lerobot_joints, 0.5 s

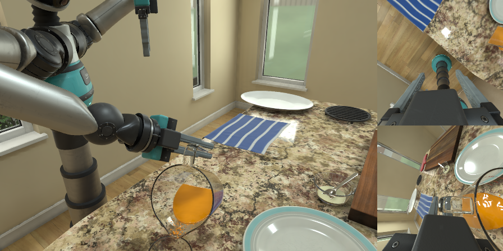R joints 34 112 -65 128 -93 -4 -112, 385 -329 202, 81 33 -49, -28 -52 -81, 10. L joints 121 23 -81 110 125 -99 92, 269 4 366, 0 0 -100, 0 -100 0, 80. Torso joints 355. Camera 299 -811 488, 9 90 -42, 99 -12 -3
{"right_j1.pos": 33.6, "right_j2.pos": 111.8, "right_j3.pos": -64.7, "right_j4.pos": 128.1, "right_j5.pos": -93.2, "right_j6.pos": -4.4, "right_j7.pos": -112.2, "right_grip.pos": 12, "left_j1.pos": 121.3, "left_j2.pos": 23.2, "left_j3.pos": -80.6, "left_j4.pos": 110.2, "left_j5.pos": 125.0, "left_j6.pos": -98.9, "left_j7.pos": 92.3, "left_grip.pos": 100, "t1.pos": 355.2}

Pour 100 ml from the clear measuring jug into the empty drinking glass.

{"right_j1.pos": 34.0, "right_j2.pos": 111.9, "right_j3.pos": -64.9, "right_j4.pos": 128.3, "right_j5.pos": -92.3, "right_j6.pos": -4.1, "right_j7.pos": -113.1, "right_grip.pos": 0, "left_j1.pos": 121.3, "left_j2.pos": 23.3, "left_j3.pos": -80.6, "left_j4.pos": 110.3, "left_j5.pos": 125.0, "left_j6.pos": -98.9, "left_j7.pos": 92.4, "left_grip.pos": 100, "t1.pos": 355.3}
